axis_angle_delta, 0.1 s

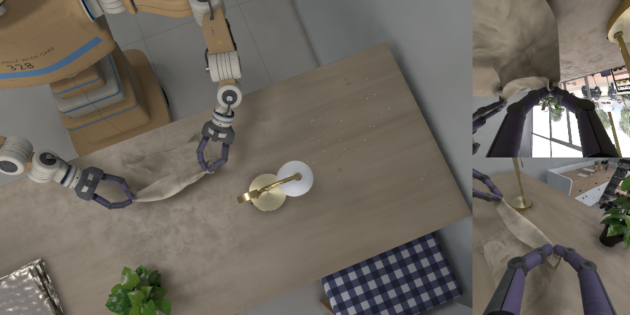R 606 113 912, 57 61 -55, 73 -68 0, 0, tips 0 -5 147, 0 11 147. L 605 362 907, 60 -52 -61, 67 74 2, 0, tips 0 7 148, 0 -10 148. Camera 772 382 1937, -16 6 -99, 36 93 0

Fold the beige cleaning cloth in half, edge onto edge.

right position: -3.6 -0.2 4.0; rotation: -0.67 0.74 0.00 3.4; gripper: 0.0; thumb: 0.0 0.7 -0.3; index: 0.0 -1.1 -0.4
left position: -3.6 -0.3 3.9; rotation: -0.78 -0.27 -0.57 0.9; thumb: 0.0 -1.3 -0.6; index: 0.0 1.8 -0.8
